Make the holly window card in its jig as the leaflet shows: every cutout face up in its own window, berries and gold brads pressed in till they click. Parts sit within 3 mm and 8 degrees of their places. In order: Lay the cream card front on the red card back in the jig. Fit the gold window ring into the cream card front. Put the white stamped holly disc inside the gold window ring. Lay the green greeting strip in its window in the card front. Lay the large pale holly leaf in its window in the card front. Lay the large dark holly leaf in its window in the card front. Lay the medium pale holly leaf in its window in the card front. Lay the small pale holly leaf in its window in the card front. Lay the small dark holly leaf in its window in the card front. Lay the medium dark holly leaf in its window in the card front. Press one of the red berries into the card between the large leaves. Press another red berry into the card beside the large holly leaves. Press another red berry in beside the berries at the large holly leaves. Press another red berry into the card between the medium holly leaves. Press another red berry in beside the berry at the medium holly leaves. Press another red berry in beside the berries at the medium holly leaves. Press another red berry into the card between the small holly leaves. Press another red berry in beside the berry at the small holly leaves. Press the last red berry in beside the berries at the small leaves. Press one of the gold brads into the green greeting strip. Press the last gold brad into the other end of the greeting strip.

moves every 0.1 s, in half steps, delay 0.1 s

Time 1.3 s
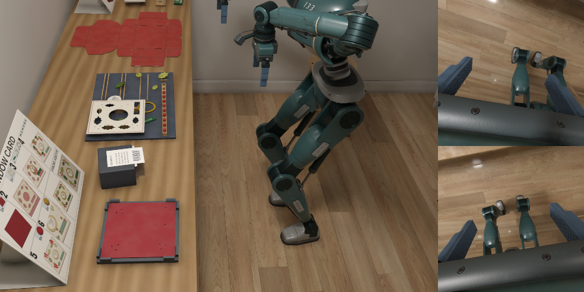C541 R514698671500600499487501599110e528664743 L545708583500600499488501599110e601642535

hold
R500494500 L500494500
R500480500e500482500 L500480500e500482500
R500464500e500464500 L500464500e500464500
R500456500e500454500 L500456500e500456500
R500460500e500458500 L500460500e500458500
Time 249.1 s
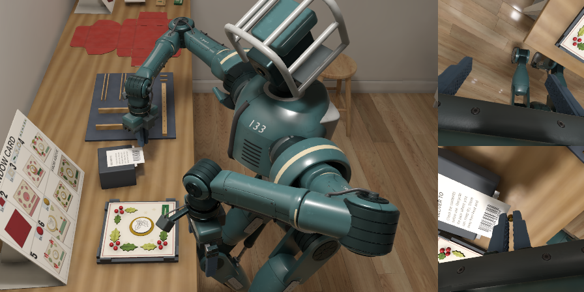C541 R453748535500600500558499581008e477683605 L501709406500600499467501594110e567643371

R557502357499470502500
R561504362499472502500
R558516377497474501500
R547532404498480499500
R536546433498486499500
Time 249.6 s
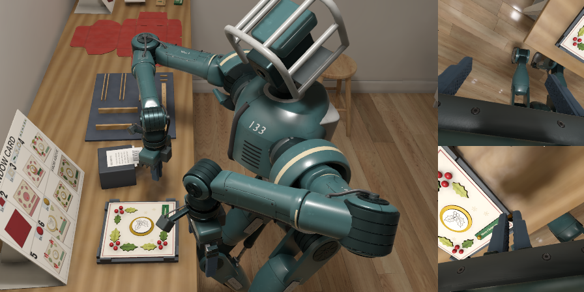C541 R469749499500600500535500594008e453683572 L501710406500600499467501594110e567643371

R519550465497492501500
R506546485
R501536496
R500524500e501508496
R499514502e501498496
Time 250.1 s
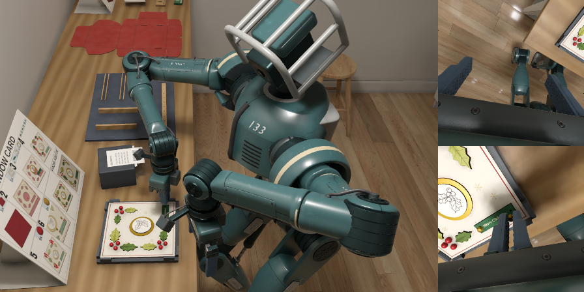C541 R474761489501600499528501596008e450690559 L501710406500600499467501594110e567644371

Re500498500
hold
R500500500
hold
hold
R498500499
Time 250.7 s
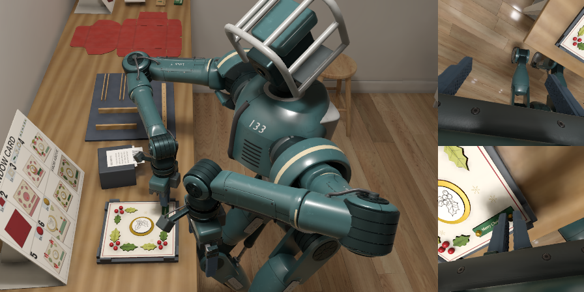C541 R474763489501600498528501596008e450690559 L501710406500600499467501594110e567643371

R498502499
R498506499
R500510500
R500514500
R500518500
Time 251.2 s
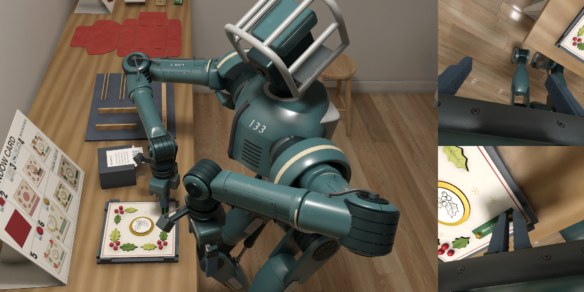C541 R474764489501600499528501596008e450691559 L501710406500600499467501594110e567643371

R500510500
R497504501
R499502502
hold
R499502502502500501500
hold
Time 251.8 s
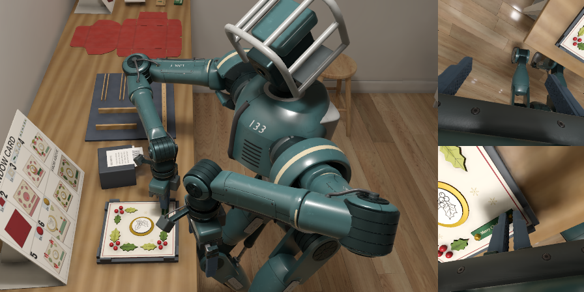C541 R474765489501600498528501596008e450691559 L501710406500600499467501594110e567643371

hold
R497502501500500500540
R497502501500500500540
R499502502500500500540
R500500500500500500540
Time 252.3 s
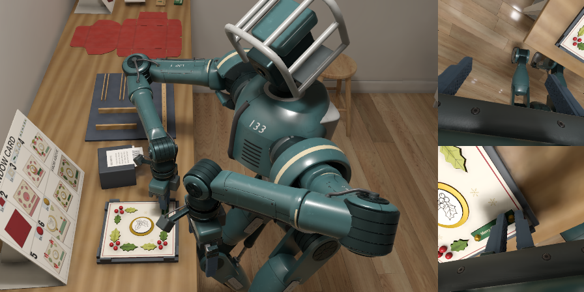C541 R474766489500600499528501596022e450691559 L501710406500600499467501594110e567643371

R502500501500500500534
hold
hold
hold
hold
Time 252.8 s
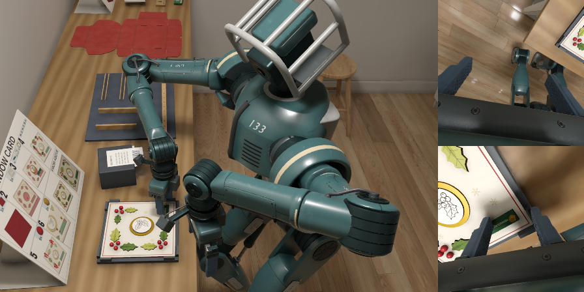C541 R474765488500600498528501596060e450691559 L501710406500600499467501594110e567643371

R502496501
R502484501
R502458501500500500500
R504434505
R510412510
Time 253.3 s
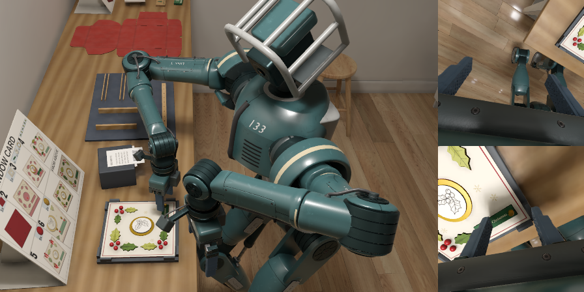C541 R474759489500600499528501596060e450689559 L501710406500600499467501594110e567643371

R514398515
R521394522
R526400525e510442524
R523422523e511452520
R518446517
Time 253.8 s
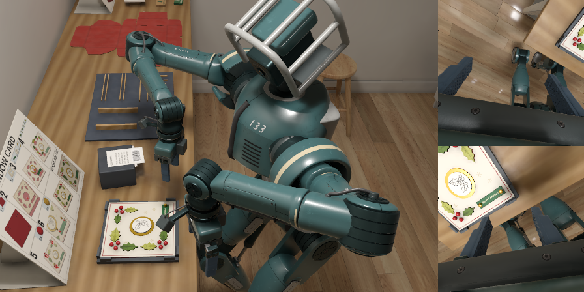C541 R479733494500600498528502596060e451675565 L501709406500600499467501594110e567643371

R510474510
hold
hold
hold
hold
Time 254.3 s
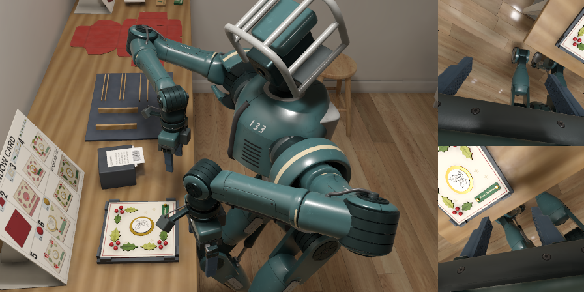C541 R481728496500600499528501596060e453671567 L501710406500600499467501594110e567643371

hold
hold
hold
hold
hold
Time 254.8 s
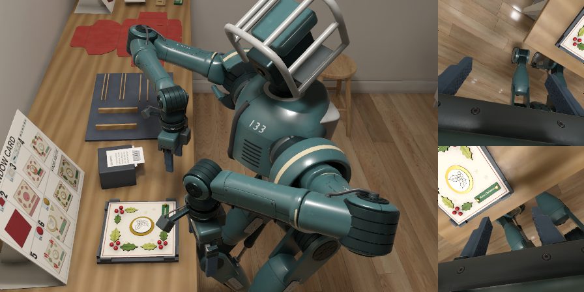C541 R481728496500600499528501596060e453671567 L501710406500600499467501594110e567643371

done
